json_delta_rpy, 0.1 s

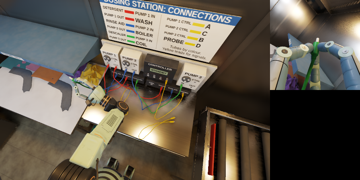R 394 257 1394, 10 92 39, 95 -21 23, 12, tips 0 -12 146, 13 7 146, -13 8 146. Base. Camera 199 -141 1909, 44 20 -88, 38 -93 -2

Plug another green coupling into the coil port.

{"arm": {"position": {"x": 5.1, "y": 3.6, "z": 19.8}, "rotation": {"roll": 2.3, "pitch": -0.2, "yaw": -2.6}, "grip": 0.00, "middle": {"middle_x": 0.7, "middle_y": -1.1, "middle_z": -0.7}}}
